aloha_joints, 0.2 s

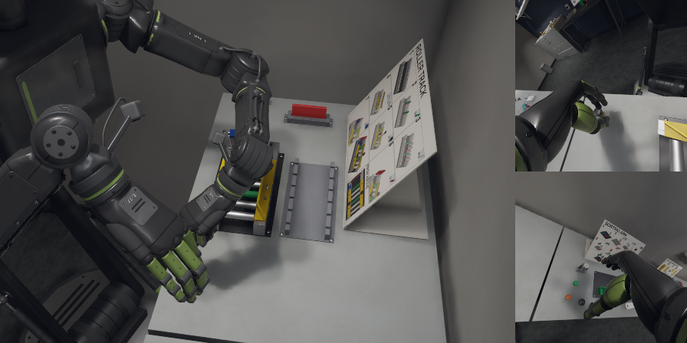R joints 82 49 -48 112 -115 104 -131, 487 -230 373, 0 0 -100, 100 0 0, 96, tips 15 -12 123, 21 106 124, 4 106 125, -13 107 122, -28 104 102. L joints 58 27 -71 95 97 -77 -63, 371 17 94, -2 -1 -100, 55 84 -2, 21, tips 15 -29 125, 24 -64 125, 6 -65 125, -10 -41 65, -22 -39 59. Torso joints 460. Base. Camera 807 -580 991, -33 64 -70, 88 47 1
[1.021, 0.480, -1.247, 1.666, 1.687, -1.350, -1.105, 0.22, 0.015, -0.029, 0.125, 0.024, -0.064, 0.125, 0.006, -0.065, 0.125, -0.010, -0.041, 0.065, -0.022, -0.039, 0.059, 1.425, 0.860, -0.838, 1.963, -1.999, 1.815, -2.279, 1.00, 0.015, -0.012, 0.123, 0.021, 0.106, 0.124, 0.004, 0.106, 0.125, -0.013, 0.107, 0.122, -0.028, 0.104, 0.102, 0.460, 0.000, 0.000, 0.000]

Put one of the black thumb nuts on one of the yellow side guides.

[1.021, 0.385, -1.273, 1.623, 1.573, -1.239, -0.912, 0.22, 0.015, -0.029, 0.125, 0.024, -0.064, 0.125, 0.006, -0.065, 0.125, -0.010, -0.040, 0.066, -0.021, -0.039, 0.059, 1.423, 0.860, -0.838, 1.964, -2.000, 1.813, -2.278, 1.00, 0.015, -0.012, 0.123, 0.021, 0.106, 0.124, 0.004, 0.106, 0.125, -0.013, 0.107, 0.122, -0.028, 0.104, 0.102, 0.460, 0.000, 0.000, 0.000]
